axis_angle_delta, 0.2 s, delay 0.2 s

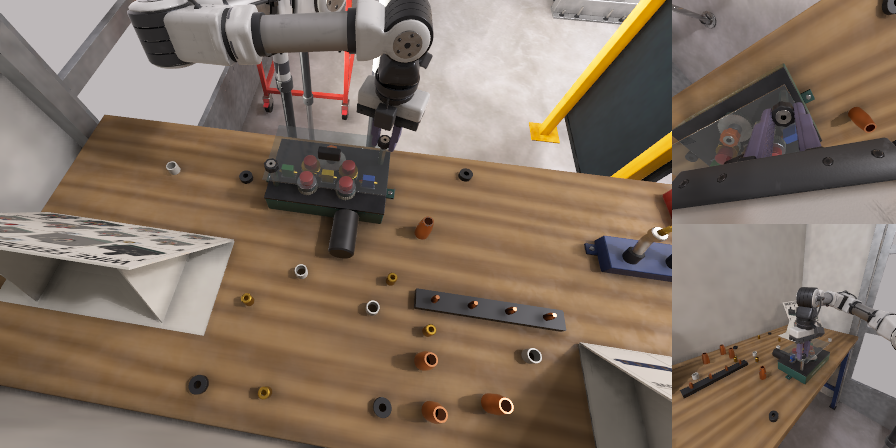R 553 185 123, 0 0 -100, 26 96 0, 24. Base. Camera 988 156 609, -44 -7 -90, -16 99 0

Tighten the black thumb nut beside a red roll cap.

position: 0.0 0.0 0.0; rotation: 0.01 0.00 -1.00 46.1; gripper: 1.4
base: 0.0 0.0 0.0
